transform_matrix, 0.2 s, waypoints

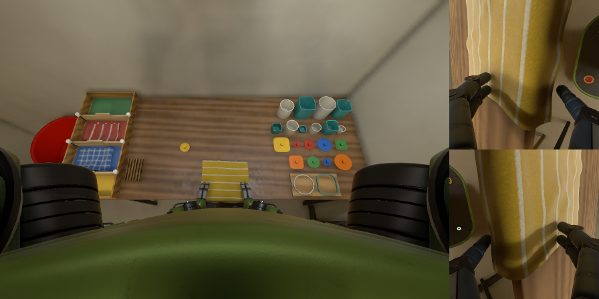R 213 -100 -25, 68 17 -72, 73 -1 69, 103, tips 0 -61 146, 12 59 147, -12 59 147. L 212 97 -26, 67 -18 -72, -73 0 -68, 104, tips 0 61 145, 12 -59 147, -12 -60 147. Base. Head 0 69. Camera 86 0 964, 36 0 -93, 0 -100 0
right matrix: -0.113 0.728 0.676 0.213 0.985 -0.006 0.171 -0.100 0.129 0.685 -0.717 -0.025; gripper: 0.103; thumb: 0.000 -0.061 0.146; index: 0.012 0.059 0.147; middle: -0.012 0.059 0.147
left matrix: -0.123 -0.730 0.673 0.212 -0.984 0.001 -0.179 0.097 0.130 -0.684 -0.718 -0.026; gripper: 0.104; thumb: 0.000 0.061 0.145; index: 0.012 -0.059 0.147; middle: -0.012 -0.060 0.147
base: 0.000 0.000 0.000
head: 0.000 1.200

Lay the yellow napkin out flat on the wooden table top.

right matrix: -0.113 0.728 0.676 0.211 0.985 -0.006 0.171 -0.100 0.129 0.685 -0.717 -0.021; index: 0.012 0.060 0.147; middle: -0.012 0.060 0.147
left matrix: -0.123 -0.730 0.673 0.209 -0.984 0.000 -0.179 0.098 0.130 -0.684 -0.718 -0.023; index: 0.012 -0.060 0.147; middle: -0.012 -0.060 0.146
head: 0.000 1.199
